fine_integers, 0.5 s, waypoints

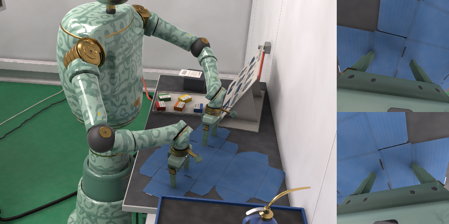R 419 -219 870, 1 11 -99, -14 -98 -11, 100. L 457 64 872, -1 -14 -99, -12 -98 14, 99. Base. Camera 788 -1457 1912, -28 81 -51, 94 34 3
41934,-21936,87043,-30266,2107,-48,9999,45747,6353,87227,29956,-1888,-76,9873,0,0,0

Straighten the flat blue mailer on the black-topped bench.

43619,-21865,86702,-30092,-292,160,10033,43013,6624,86890,29836,527,22,9900,-1,-5,-8
